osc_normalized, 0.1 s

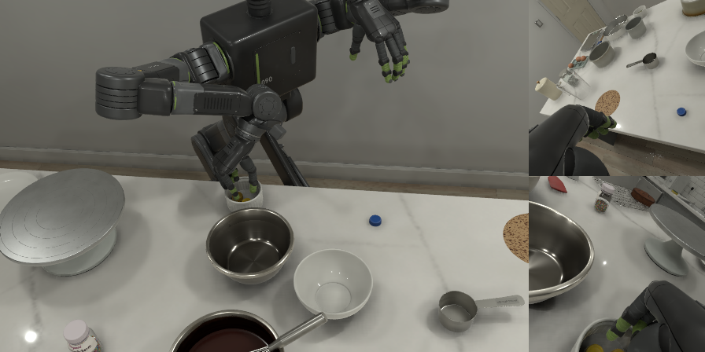R 360 -312 48, 16 -6 -99, -9 -99 5, 22, tips 18 10 124, 17 52 126, 5 40 64, -10 38 59, -22 38 54. L 436 21 282, 0 0 -100, -100 0 0, 96, tips 15 12 123, 21 -106 124, 4 -106 125, -13 -107 122, -28 -104 102. Camera 1150 -657 884, -65 35 -68, 55 83 -11

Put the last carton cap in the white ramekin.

[0.000, 0.002, 0.039, 0.000, 0.000, 0.000, 0.55, 0.000, 0.000, 0.000, 0.000, 0.000, 0.000, 0.000, 0.000, 0.000, 0.000, 0.000, 0.000, 0.000, 0.000, 0.000, 0.000, 0.000, 0.000, 0.000, 0.000, 0.000, -1.00, 0.000, 0.000, 0.000, 0.000, 0.000, 0.000, 0.000, 0.000, 0.000, 0.000, 0.000, 0.000, 0.000, 0.000, 0.000]
